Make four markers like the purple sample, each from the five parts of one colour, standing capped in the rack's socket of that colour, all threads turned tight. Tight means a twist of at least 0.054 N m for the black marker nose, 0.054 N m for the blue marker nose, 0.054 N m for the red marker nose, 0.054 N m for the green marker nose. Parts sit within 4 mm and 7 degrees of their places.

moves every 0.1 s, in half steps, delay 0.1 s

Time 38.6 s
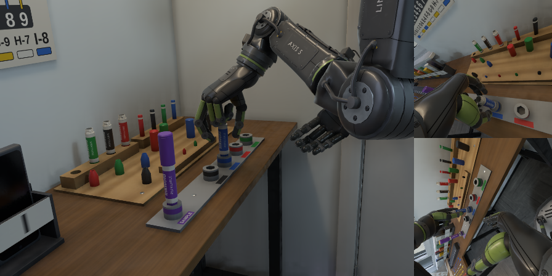C518 R549553439433492426451579537096t515488623i521606624m504606625r487607622l472604602e668527453 L503558438499600501598500520036t514479624i524428625m506427625r490459562l478460556e553531374

Lr500500502
Lm500501500
Ll501500501
Lr500501501
hold
L501494502r500501501l500501501
L501486502500502500500
L503472501
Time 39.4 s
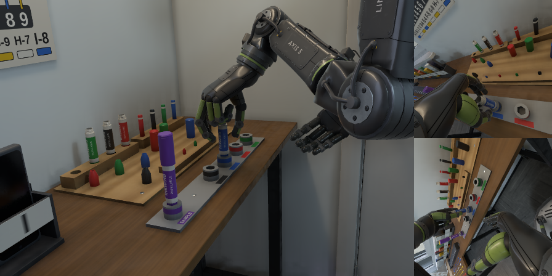C518 R549553439433492426451579537096t515488623i521606624m504606625r487607622l472604602e668527453 L503556438499600501598500519035t515478624i524429626m506428625r490460566l479461559e553531374

L502460499
R500498500 L501456502
L501460502499502498500
L496464502499504498500
L487464501500504500500
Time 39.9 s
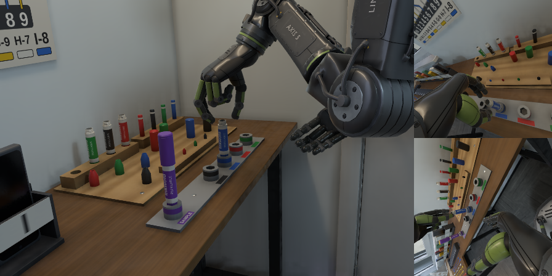C518 R549553439433492426451579537096t515488623i521606624m504606625r487607622l472604602e668527453 L503546439500600501598500518035t515478624i524429626m506429625r490460566l479461559e550531378

L472472501498504501500
L457484501498506501500
L448496501500506500500
L441498499500506500500e463490496
L439498500500506500500e459488496
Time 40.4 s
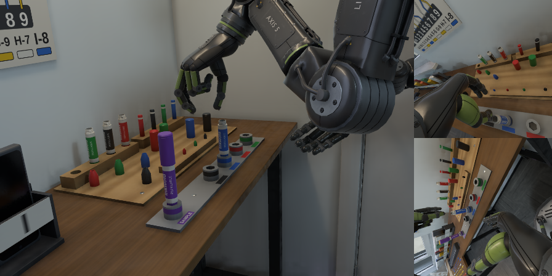C518 R549553439433492426451579537096t515488623i521606624m504606625r487607622l472604602e668527453 L491542439500600500599500512035t515478624i524429626m506429625r490460566l479461559e542529379

L436498499500506500500
L435498500500506500500
L433498501501506502500
L432496503501506502500
L429496502500506500500
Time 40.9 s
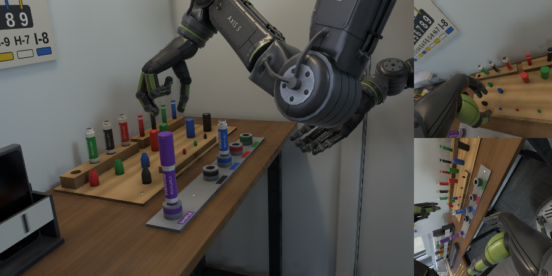C518 R548553439433492427451579537096t515488623i521606624m504606625r487607622l472604602e668527453 L472542439500600500600500507035t515478624i524429626m506429625r490460566l479461559e531526380

L431498502500508500500
L433500501501508502500
L436498499501506502500
L436496497501506502500
L438496498501506502500
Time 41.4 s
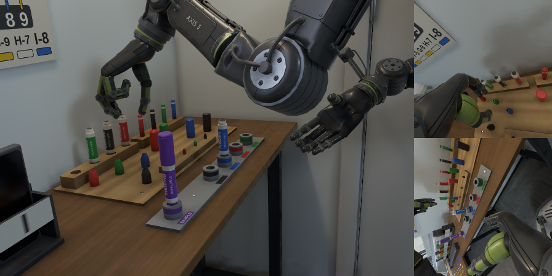C518 R548553439433492427451579537096t515488623i521606624m504606625r487607622l472604602e668527453 L453543439501600500600499500035t515478624i524429626m506429625r490460566l479461559e522521382

L440498498501506502500
L443498499500506500500
L449498503500506500500
L460506502501506502500
L472522501
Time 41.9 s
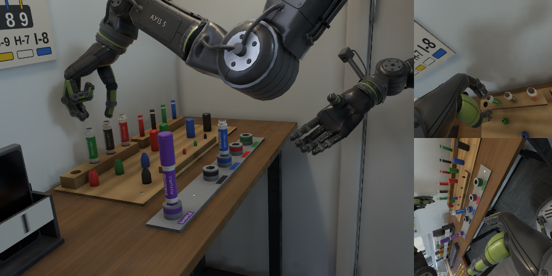C518 R548553439433493427451579537096t515488623i521606624m504606625r487607622l472604602e668527453 L439543439501600500600499495035t515478624i524429626m506429625r490460566l479461559e515516384

L487532501501504502500
L499532503
L503524501498502501500
hold
hold
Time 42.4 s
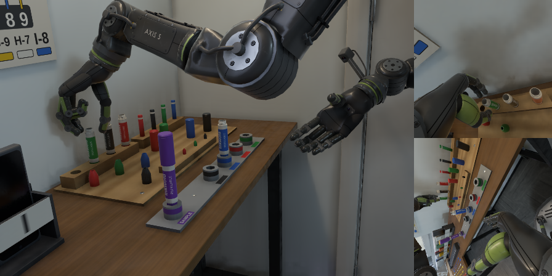C518 R548553439433492426451579537096t515488623i521606624m504606625r487607622l472604602e668527453 L436551439501600499600499492035t515478624i524429626m506429625r490460566l479461559e515516385

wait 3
L504496498
hold
hold
L503498501
L503502501
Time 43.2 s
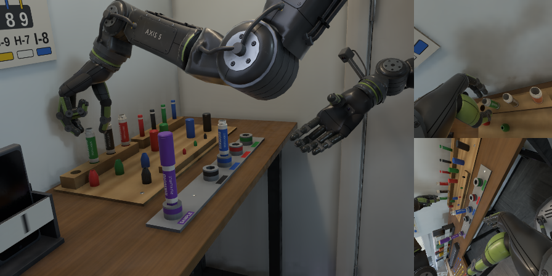C518 R548553439433492426451579537096t515488623i521606624m504606625r487607622l472604602e668527453 L436550439500600499600500492035t515478624i524429626m506429625r490460566l479461559e515516385

L502508499503500501500
L500512500
L500514500
L500514500
L502514499
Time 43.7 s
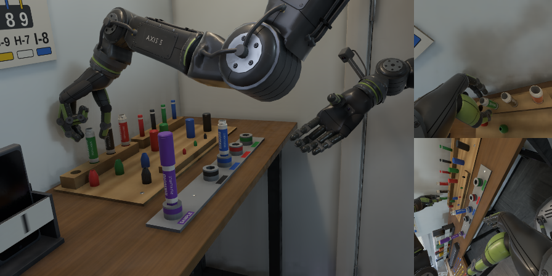C518 R548553439433493426451579537096t515488623i521606624m504606625r487607622l472604602e668527453 L436554439500600500600500492035t515478624i524429626m506429625r490460566l479461559e516517385

L503512501
L503510501
L502506499
hold
hold
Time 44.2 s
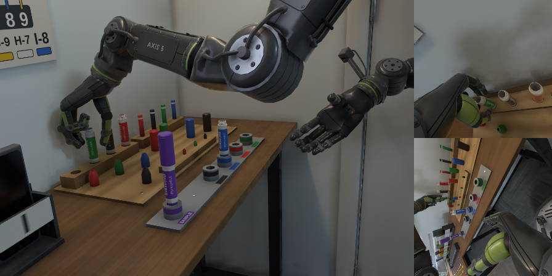C518 R548553439433492426451579537096t515488623i521606624m504606625r487607622l472604602e668527453 L436557439500600500600500492035t515478624i524429626m506429625r490460566l479461559e517517385

L503496501
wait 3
Lt500496500i500506500m500505500
hold
Li500506500m500505500
Lt500497501i500506500m500505500
Lt500497501i500506500m500505500
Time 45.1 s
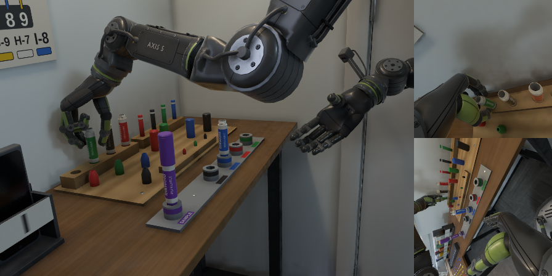C518 R548553439433492426451579537096t515488623i521606624m504606625r487607622l472604602e668527453 L436557439500600500600500492024t515474624i524436626m506435625r490460566l479461559e517517385

Lt500496500i500506500m500505500
Lt500494500i500506500m500505500
Lt500494500i500506500m500505500
Lt500499500i500503500m500505500
Lt500497499i499503499m500501499
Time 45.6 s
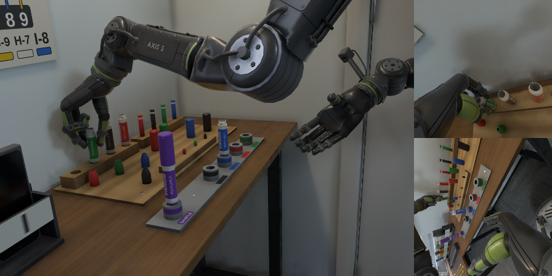C518 R548553439433492426451579537096t515488623i521606624m504606625r487607622l472604602e668527453 L436557439500600500600500492013t515470625i525443626m506442626r490460566l479461559e517517385

Lt501489497i498506498m500503498r500500499l500500499
Lt502481494i498509497m500506497r500500497l501500497
Lt503477492i498511496m500509496
Lt503479493r500500497l501499497
Li497512495m499510495r500500497l501500497
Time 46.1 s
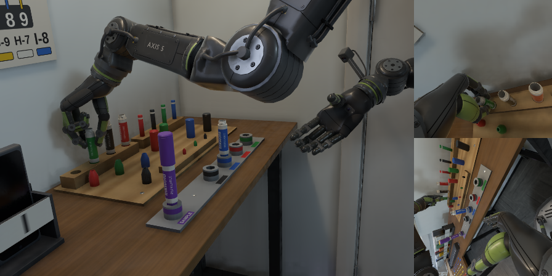C518 R548553439433492426451579537096t515488623i521606624m504606625r487607622l472604602e668527453 L436557439500600500600500492010t514467624i525444626m506441625r490460563l479461557e517517385

Ll500500498
Lt503483494i497510496m499509496r500500497l500500498
L502496499r500500497l500500498
L502490499l500499498
L502482499r500499498l500499498
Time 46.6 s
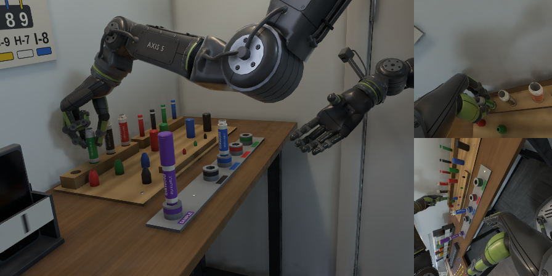C518 R548553439433492426451579537096t515488623i521606624m504606625r487607622l472604602e668527453 L436557439500600500600500492009t514467624i525444626m505442625r490460559l479461553e516517385

L503474501
L503470501e491494495
L503466501t504482494r500499499l500499499e489492494
L502466499
L503464501500498500500
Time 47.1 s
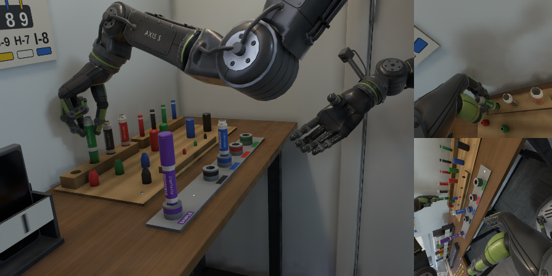C518 R548553439433493426451579537096t515488623i521606624m504606625r487607622l472604602e668527453 L436550439500600500600500492009t514467624i525444626m505442625r490459557l479459551e515516384

L505466502i497510496r499499499l500499500
L518472507500498500500
L533480512500498500500t503481494i497511496m500509496r499499499
L544490516500498500500r500499499
L549496518500496500500t503480494
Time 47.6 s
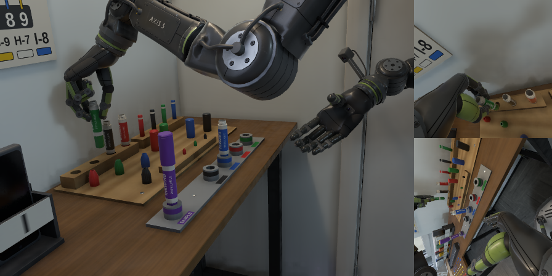C518 R548553439433492426451579537096t515488623i521606624m504606625r487607622l472604602e668527453 L441543441500600500600500494009t515467624i525444626m505442625r490458556l478458551e515516384

L555498522t503480493i497512495
L559498525500498500500
L556498524500496500500
L558498523
L562498523500496500500
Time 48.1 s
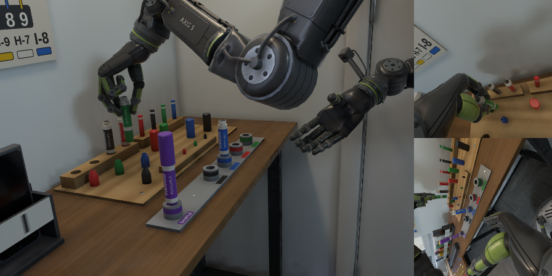C518 R548553439433492426451579537096t515488623i521606624m504606625r487607622l472604602e668527453 L455543447500600501600500497009t515467624i525445626m505442625r490457556l478458551e521521386

L565498524500496500500
L568498525499496498500
L568496525e525510513
L568498525498496501500e525510513
L568500525498496501500
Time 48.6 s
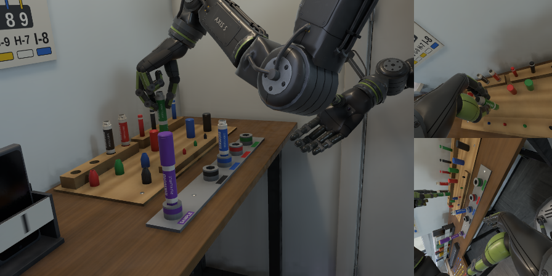C518 R548553439433492427451579537096t515488623i521606624m504606625r487607622l472604602e668527453 L473543453500600501600500500009t515467624i525445626m505442625r490457556l478458551e529525390

L568498525500496500500
L568496525
L566498526499496498500
L561500526499496498500
L559500527500496500500
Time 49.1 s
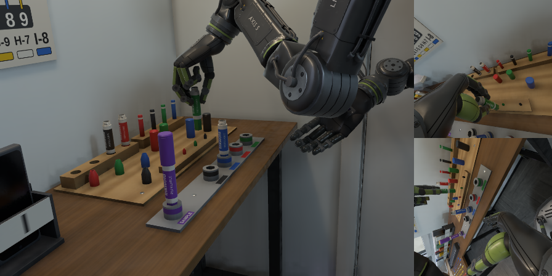C518 R549553439433492426451579537096t515488623i521606624m504606625r487607622l472604602e668527453 L491543460500600500600500505009t515467624i525445626m505442625r490457556l478458551e538528395

L559500525
L558500523500496500500e524504520
L555500522e523502518
L553502521500498500500e525502517
L550508520499498498500
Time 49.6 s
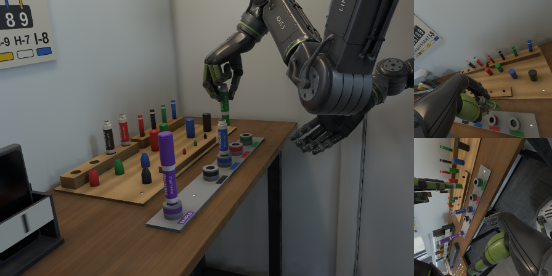C518 R549553439433492426451579537096t515488623i521606624m504606625r487607622l472604602e668527453 L507544467499600501600501507009t515467624i525445626m505442625r490457556l478458551e546529401

L543516514499496498500
L535520511
L526522510500498500500m500510495
L518522507
L512514503
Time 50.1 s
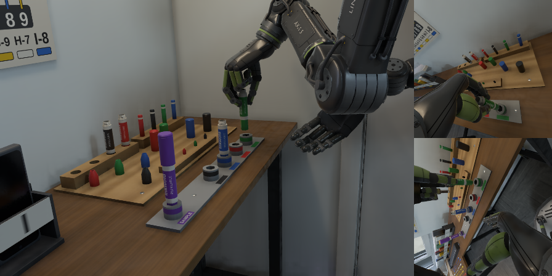C518 R549553439433492426451579537096t515488623i521606624m504606625r487607622l472604602e668527453 L517549470500600500599500510009t515467624i525445626m506442625r490457556l478458551e553530403

L504504500
hold
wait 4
L497500499
hold
hold
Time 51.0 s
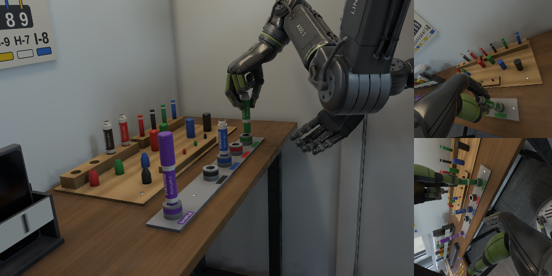C518 R549553439433492426451579537096t515488623i521606624m504606625r487607622l472604602e668527453 L518550471500600500600500510009t515467624i525445626m506442625r490457556l478458551e554530403

hold
L500500500
L498502501500502500500
L498504501
L500504500500502500500
L500504500
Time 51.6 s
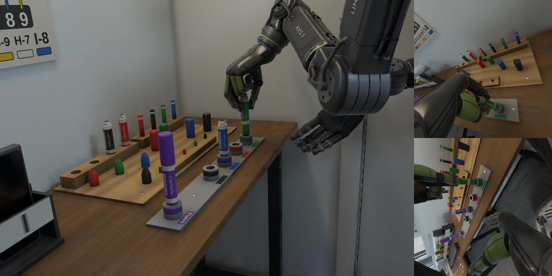C518 R549553439433492426451579537096t515488623i521606624m504606625r487607622l472604602e668527453 L517551471500600500600500509009t515467624i525445626m506442625r490457556l478458551e554530402

L500504500
L499504498
L499504498
L500504500
L502506499
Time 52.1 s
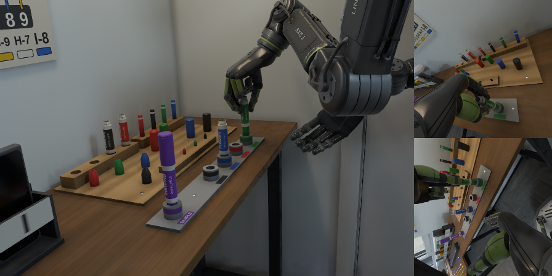C518 R549553439433492426451579537096t515488623i521606624m504606625r487607622l472604602e668527453 L517553471500600500600500508009t515467624i525445626m506442625r490457556l478458551e554530402

L502506499
L500504500
L500504500
L500504500
L502504499
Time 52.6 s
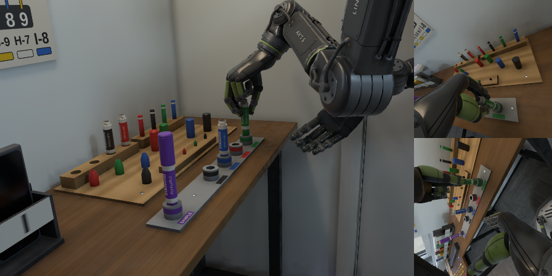C518 R549553439433492426451579537096t515488623i521606624m504606625r487607622l472604602e668527453 L517554471500600500600500509009t515467624i525445626m506442625r490457556l478458551e554530401

L502504499
L500504500
L499504498
L499504498
L500504500
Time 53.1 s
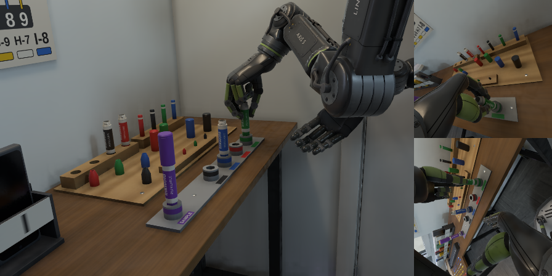C518 R549553439433492426451579537096t515488623i521606624m504606625r487607622l472604602e668527453 L517556471500600500600500508009t515467624i525445626m506442625r490457556l478458551e554530401

L500504500
L500504500
L500504500
hold
hold
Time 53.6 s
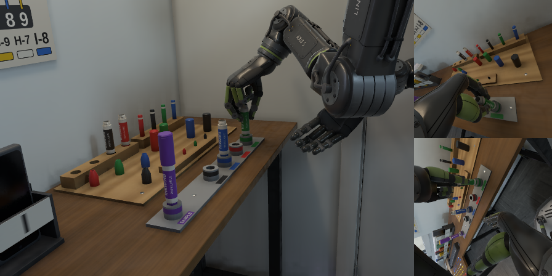C518 R549553439433492426451579537096t515488623i521606624m504606625r487607622l472604602e668527453 L517557471500600500600500509009t515467624i525445626m506442625r490457556l478458551e555531400

Li496512495m500511495
L500500500
L500502500
L500504500
hold
hold
L500498500
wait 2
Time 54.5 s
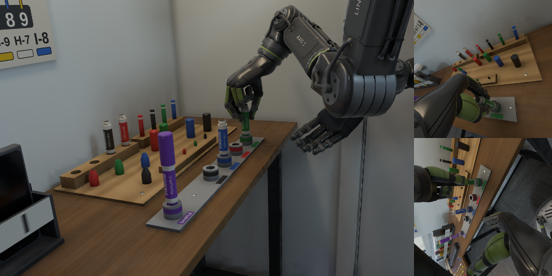C518 R549553439433492426451579537096t515488623i521606624m504606625r487607622l472604602e668527453 L517557471500600500600500508009t515467624i524445626m506442625r490457556l478458551e555531400

R500498500
L500500500t502488496i498507497m500506497
Lt500498500i500501500m500501500
Lt500502500i500498500m500498500
Lt500503500i500496500m500496500
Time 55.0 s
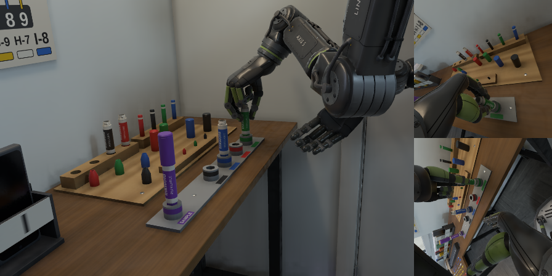C518 R549553439433492426451579537096t515488623i521606624m504606625r487607622l472604602e668527453 L517557471500600500600500509012t515469625i525443626m506441625r490457556l478458551e555531401

Lt500507500i501489500m500492500r500501501l500501501
Lt501512500i500484500m500486500r500503503l500500503
Lt500507500i499488500m500490500r500502506l500501504
Li498495500m500495500r500501504l501503504
Lt500499500r500500503l501502505
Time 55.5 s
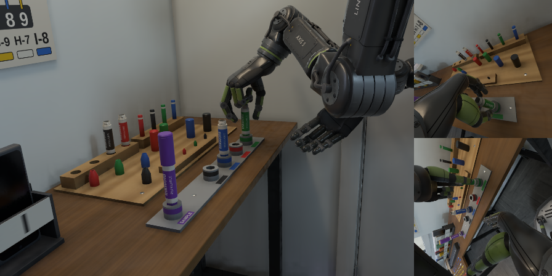C518 R549553439433492426451579537096t515488623i521606624m504606625r487607622l472604602e668527453 L517557471500600500600500508036t515479625i524428626m506428625r490460560l478459554e555531401

Lm500501500r500499504
Lr500500504
Ll500500502
Lr500500502
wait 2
L501490497
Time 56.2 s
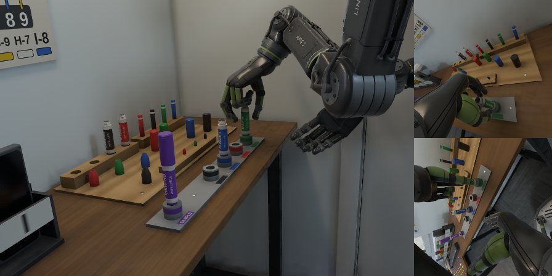C518 R549553439433492426451579537096t515488623i521606624m504606625r487607622l472604602e668527453 L517557471500600500600500508035t515478625i523428626m506429625r490460566l478461560e555531401

L501478497
L502466499
L502460499
L502460499
L500462500500502500500e478496510
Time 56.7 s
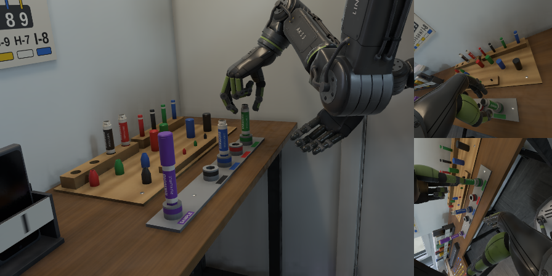C518 R549553439433492426451579537096t515488623i521606624m504606625r487607622l472604602e668527453 L517551471500600500600500508035t515478625i523428626m506429625r490460566l478461560e554530402

L493464499e471494508
L481468495500502500500
L466478491500502500500
L456490489500502500500
L451496487500502500500e461494484
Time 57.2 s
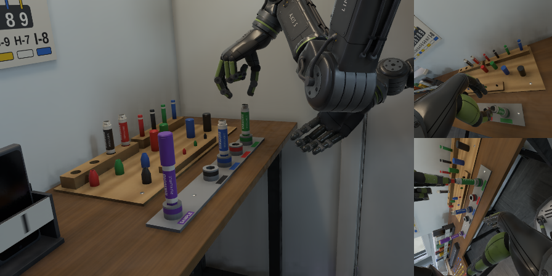C518 R549553439433492426451579537096t515488623i521606624m504606625r487607622l472604602e668527453 L513543470500600500600500507035t515478625i523428626m506429625r490460566l478461560e548529404

L448498486500504500500e456494480
L443498483
L441498484500502500500
L441498484500504500500
L440498482
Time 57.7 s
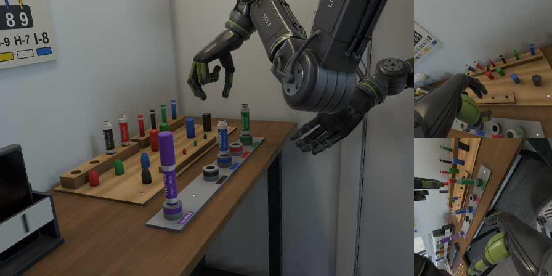C518 R549553439433492426451579537096t515488623i521606624m504606625r487607622l472604602e668527453 L496542466500600500600500504035t515478625i523428626m506429625r490460566l478461560e537527399

L437498481501504502500
L436498482
L435498480500502500500
L437500480500504500500
L437498480
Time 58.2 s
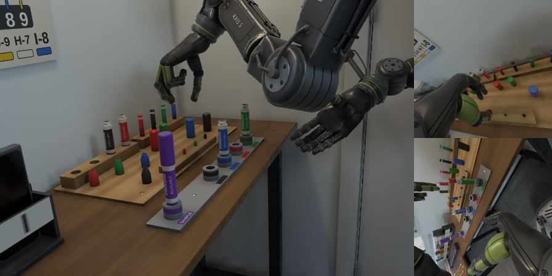C518 R548553439433492426451579537096t515488623i521606624m504606625r487607622l472604602e668527453 L479542461500600500600500501035t515478625i523428626m506429625r490460566l478461560e529524395

L435496480501504502500
L436496482
L438496483500502500500
L439498485500504500500
L441500484
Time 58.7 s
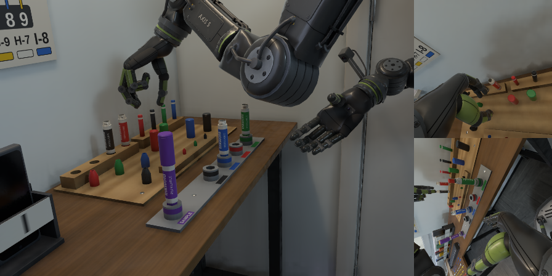C518 R548553439433492426451579537096t515488623i521606624m504606625r487607622l472604602e668527453 L462542456500600500600500498035t515478625i523428626m506429625r490460566l478461560e523521393

L443498483501502502500
L447498484501504502500
L450498485
L457502486501502502500
L469512489501502502500
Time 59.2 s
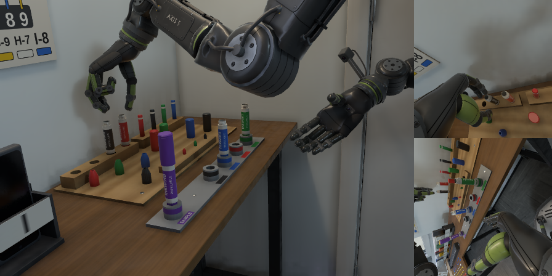C518 R548553439433492426451579537096t515488623i521606624m504606625r487607622l472604602e668527453 L446543452500600500600500494035t515478625i523428626m506429625r490460566l478461560e516517392

L482526493500502500500
L492530497500502500500
L500528500
L504516500
hold
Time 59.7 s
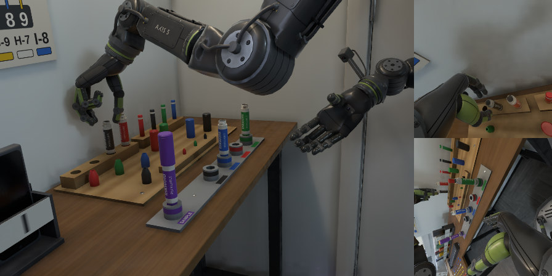C518 R548553439433493426451579537096t515488623i521606624m504606625r487607622l472604602e668527453 L441550450500600500600500493035t515478625i523428626m506429625r490460566l478461560e515516392

hold
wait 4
L504496500
hold
hold
hold
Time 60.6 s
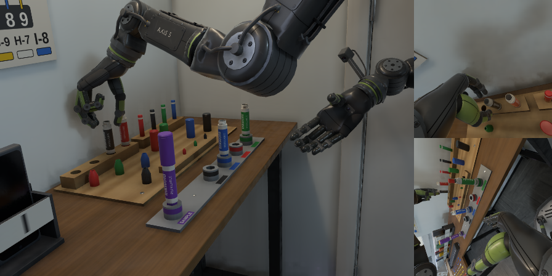C518 R548553439433492426451579537096t515488623i521606624m504606625r487607622l472604602e668527453 L441550450500600500600500493035t515478625i523428626m506429625r490460566l478461560e516516391

L503502503
L503508503
L503514503
L503518501
L503518503500502500500
L505516502
